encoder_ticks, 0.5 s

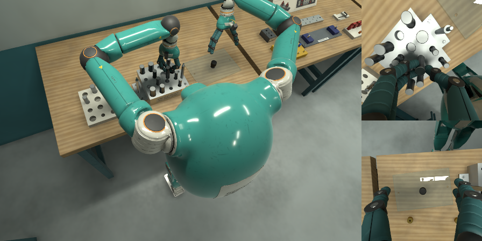R joints 74 68 -48 102 110 -115 -34, 372 -273 1047, -34 1 -94, 2 100 0, 126, tips 0 -75 146, 12 74 147, -12 74 147. L joints 93 38 -67 107 -86 95 -47, 376 19 1007, 0 0 -100, -71 -71 0, 10, tips 0 14 145, 12 -13 146, -12 -13 147. Torso joints 486. Base. Camera -211 302 1771, 37 -26 -89, -43 -90 8
2893,2824,1502,3209,3295,736,1666,126,0,-75,146,12,74,147,-12,74,147,3104,2481,1290,3269,1067,3131,1518,10,0,14,145,12,-13,146,-12,-13,147,486,0,0,2048

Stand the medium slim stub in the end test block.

2893,2824,1502,3209,3295,736,1666,126,0,-75,146,12,74,147,-12,74,147,3094,2486,1286,3284,1058,3124,1523,0,0,1,140,12,-4,143,-12,-3,143,486,0,0,2048
